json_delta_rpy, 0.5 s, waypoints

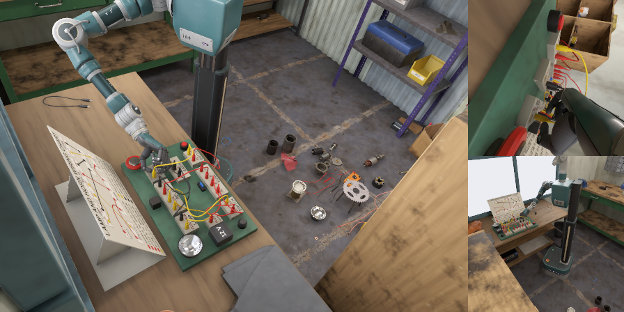R 507 100 843, 79 40 -47, -45 89 0, 8, tips 17 31 107, 18 64 108, 6 43 74, -10 40 66, -21 39 60. Base. Camera 1112 546 1791, -64 -19 -74, -43 89 14

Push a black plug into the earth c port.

{"arm": {"position": {"x": -28.1, "y": -20.3, "z": 70.1}, "rotation": {"roll": -1.1, "pitch": 9.6, "yaw": -5.3}, "grip": 0.09, "thumb": {"thumb_x": 0.0, "thumb_y": -0.1, "thumb_z": 0.0}, "index": {"index_x": -0.3, "index_y": 0.4, "index_z": 0.0}, "middle": {"middle_x": 0.0, "middle_y": 0.4, "middle_z": -0.3}, "ring": {"ring_x": 0.0, "ring_y": 0.0, "ring_z": 0.1}, "little": {"little_x": 0.2, "little_y": 0.0, "little_z": 0.0}}}
